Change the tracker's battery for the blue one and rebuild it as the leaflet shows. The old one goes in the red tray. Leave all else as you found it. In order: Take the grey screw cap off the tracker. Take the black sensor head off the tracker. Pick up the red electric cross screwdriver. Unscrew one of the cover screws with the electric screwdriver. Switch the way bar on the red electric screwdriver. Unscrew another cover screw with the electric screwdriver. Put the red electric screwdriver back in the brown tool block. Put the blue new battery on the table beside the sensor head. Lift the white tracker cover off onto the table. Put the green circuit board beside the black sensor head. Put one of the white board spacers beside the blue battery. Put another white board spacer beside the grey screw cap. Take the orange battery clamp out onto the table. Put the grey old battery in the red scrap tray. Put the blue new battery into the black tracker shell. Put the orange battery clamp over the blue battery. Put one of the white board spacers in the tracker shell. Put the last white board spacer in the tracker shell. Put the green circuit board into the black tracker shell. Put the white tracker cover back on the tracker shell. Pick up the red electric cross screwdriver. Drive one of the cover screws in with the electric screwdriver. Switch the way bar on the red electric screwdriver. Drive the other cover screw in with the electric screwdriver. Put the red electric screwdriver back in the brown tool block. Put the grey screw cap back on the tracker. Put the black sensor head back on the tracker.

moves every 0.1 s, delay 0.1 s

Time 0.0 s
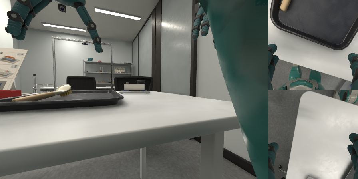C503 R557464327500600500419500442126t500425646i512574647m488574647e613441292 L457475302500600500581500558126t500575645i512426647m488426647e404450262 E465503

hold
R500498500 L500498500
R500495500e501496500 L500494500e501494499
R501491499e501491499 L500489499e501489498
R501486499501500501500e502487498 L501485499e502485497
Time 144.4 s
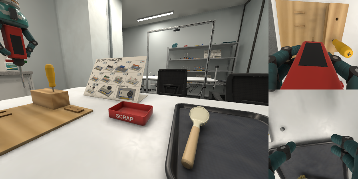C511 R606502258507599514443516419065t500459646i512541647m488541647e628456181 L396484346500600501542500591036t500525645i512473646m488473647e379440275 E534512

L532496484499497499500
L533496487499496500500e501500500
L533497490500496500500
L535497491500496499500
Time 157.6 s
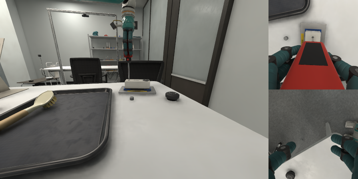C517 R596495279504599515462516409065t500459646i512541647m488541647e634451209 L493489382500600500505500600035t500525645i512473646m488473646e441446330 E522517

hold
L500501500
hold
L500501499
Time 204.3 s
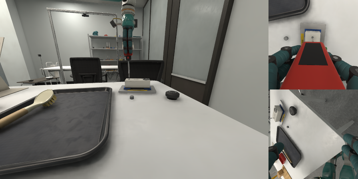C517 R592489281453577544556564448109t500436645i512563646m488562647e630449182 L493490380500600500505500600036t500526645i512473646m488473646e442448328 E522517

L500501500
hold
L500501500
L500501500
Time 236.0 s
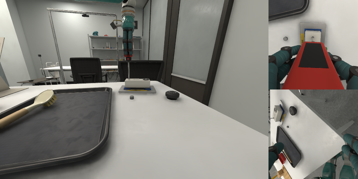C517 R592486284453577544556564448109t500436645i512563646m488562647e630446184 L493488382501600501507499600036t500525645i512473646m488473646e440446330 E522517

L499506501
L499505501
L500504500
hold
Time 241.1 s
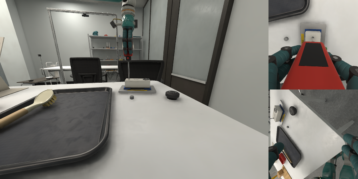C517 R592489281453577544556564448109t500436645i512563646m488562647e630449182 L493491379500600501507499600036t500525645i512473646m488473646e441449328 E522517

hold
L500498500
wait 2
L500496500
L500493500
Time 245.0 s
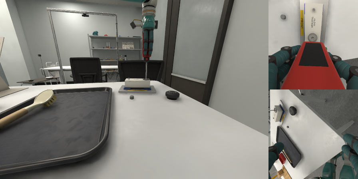C517 R592489281453577544556564448109t500436645i512563646m488562647e630449182 L516492378500600500505500600036t500525645i512473646m488473646e465449326 E522517

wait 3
L500500500
L500503500
L500505500
L500506500
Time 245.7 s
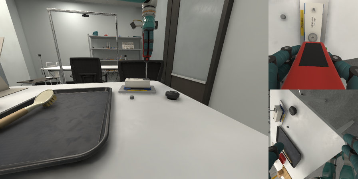C517 R592489281453577544556564448109t500436645i512563646m488562647e630449182 L516492378500600501505499600036t500525645i512473646m488473646e465449326 E522517

L500507500
L500508501
L499508501
hold
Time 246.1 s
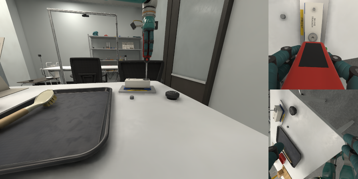C517 R592486284453577544556564448109t500436645i512563646m488562647e630446184 L516489381500600501505499600036t500525645i512473646m488473646e465446328 E522517

hold
L500508501
hold
hold
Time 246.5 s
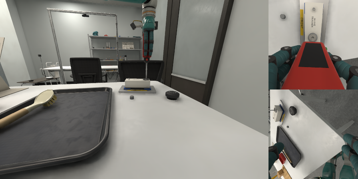C517 R592486284453577544556564448109t500436645i512563646m488562647e630446184 L516489381501600501505499600036t500525645i512473646m488473646e465446328 E522517

hold
hold
hold
hold
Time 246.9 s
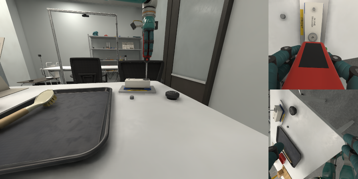C517 R592486284453577544556564448109t500436645i512563646m488562647e630446184 L516489381501600501505499600035t500525645i512473646m488473646e465446328 E522517

hold
L499509501
hold
L499509501
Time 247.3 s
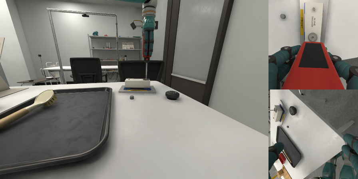C517 R592486284453577544556564448109t500436645i512563646m488562647e630446184 L516489381501600501505499600035t500525645i512473646m488473646e465446328 E522517

hold
L499509501
L499508501
hold
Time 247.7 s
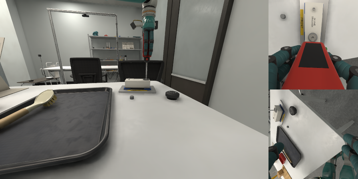C517 R592486284453577544556564448109t500436645i512563646m488562647e630446184 L516489381501600501505499600035t500525645i512473646m488473646e464446328 E522517

hold
hold
hold
hold
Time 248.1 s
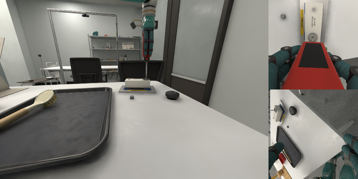C517 R592486284453577544556564448109t500436645i512563646m488562647e630446184 L516489381501600501505499600035t500525645i512473646m488473646e464446328 E522517

hold
hold
hold
hold
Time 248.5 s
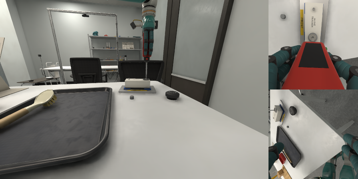C517 R592486284453577544556564448109t500436645i512563646m488562647e630446184 L516489381501600501505499600035t500525645i512473646m488473646e464446328 E522517

L500508501
hold
hold
hold
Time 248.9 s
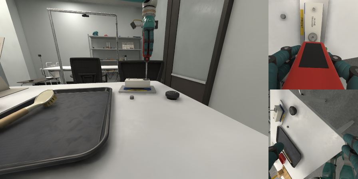C517 R592486284453577544556564448109t500436645i512563646m488562647e630446184 L516488381500600501505499600035t500525645i512473646m488473646e465446328 E522517

hold
hold
hold
hold
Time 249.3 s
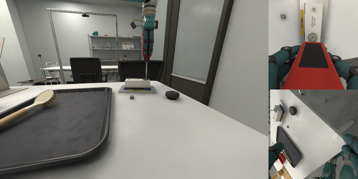C517 R592486284453577544556564448109t500436645i512563646m488562647e630446184 L516488381500600501505499600035t500525645i512473646m488473646e465446328 E522517

hold
hold
hold
hold
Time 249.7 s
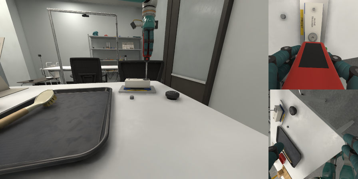C517 R592486284453577544556564448109t500436645i512563646m488562647e630446184 L516488381500600501505499600035t500525645i512473646m488473646e465446328 E522517

hold
hold
hold
hold
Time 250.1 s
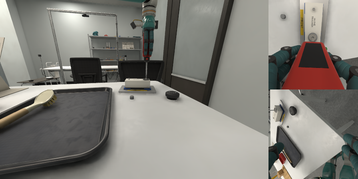C517 R592486284453577544556564448109t500436645i512563646m488562647e630446184 L516488381500600501505499600035t500525645i512473646m488473646e465446328 E522517

hold
L499507501
L499506501
hold
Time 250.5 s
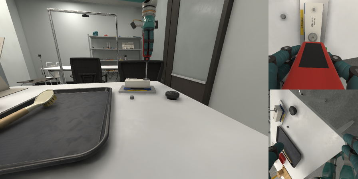C517 R592486284453577544556564448109t500436645i512563646m488562647e630446184 L516488381500600501505499600036t500525645i512473646m488473646e465446328 E522517

L500505501
L500504500
L500503500
hold
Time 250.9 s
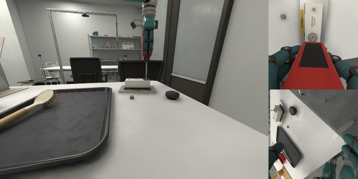C517 R592489281453577544556564448109t500436645i512563646m488562647e630449182 L517492378500600501505499600036t500525645i512473646m488473646e465449326 E522517

hold
hold
hold
hold
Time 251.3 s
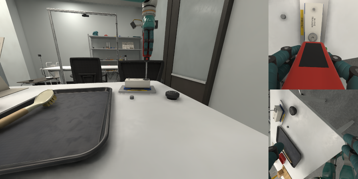C517 R592489281453577544556564448109t500436645i512563646m488562647e630449182 L516492378500600501505499600036t500525645i512473646m488473646e465449326 E522517

hold
hold
hold
hold
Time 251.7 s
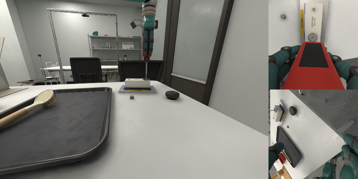C517 R592489281453577544556564448109t500436645i512563646m488562647e630449182 L516492378500600501505499600036t500525645i512473646m488473646e465449326 E522517

hold
hold
hold
hold
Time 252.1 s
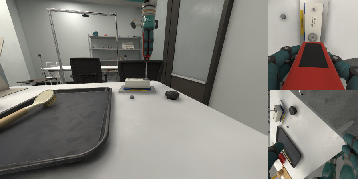C517 R592489281453577544556564448109t500436645i512563646m488562647e630449182 L516492378500600501505499600036t500525645i512473646m488473646e465449326 E522517

hold
hold
hold
hold
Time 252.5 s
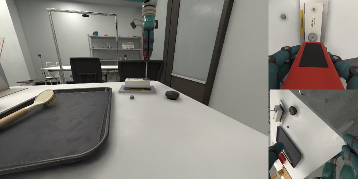C517 R592489281453577544556564448109t500436645i512563646m488562647e630449182 L516492378500600501505499600036t500525645i512473646m488473646e465449326 E522517

hold
hold
hold
hold
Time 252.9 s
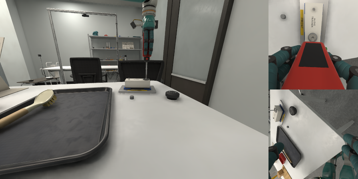C517 R592489281453577544556564448109t500436645i512563646m488562647e630449182 L516492378500600501505499600036t500525645i512473646m488473646e465449326 E522517

hold
hold
hold
hold
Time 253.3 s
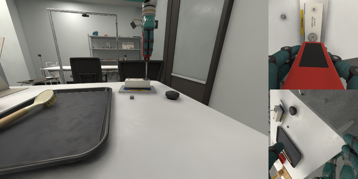C517 R592489281453577544556564448109t500436645i512563646m488562647e630449182 L516492378500600501505499600036t500525645i512473646m488473646e465449326 E522517

hold
hold
hold
L500502500
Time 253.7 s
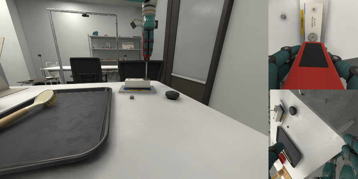C517 R592489281453577544556564448109t500436645i512563646m488562647e630449182 L516492378500600501505499600036t500525645i512473646m488473646e465449326 E522517

L500501500
hold
L500500500
L499499499
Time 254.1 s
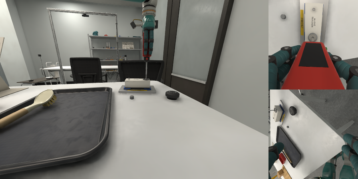C517 R592489281453577544556564448109t500436645i512563646m488562647e630449182 L516492378500600501505499600036t500525645i512473646m488473646e466449326 E522517

hold
L500498500
hold
L500497500
